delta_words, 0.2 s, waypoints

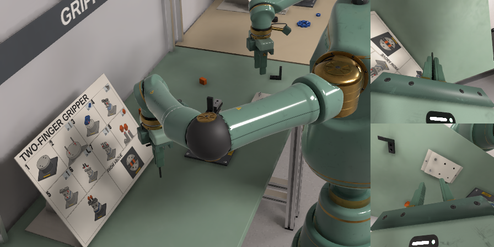R 201 940 1628, 0 100 0, 27 0 -96, 36. L -120 907 1114, 0 100 0, 40 0 -92, 4. Base. Camera 1923, -3 58 81, 100 6 0

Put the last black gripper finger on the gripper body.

R right 30 down 18 away 47 cw 9 L right 0 close 4 B500500500
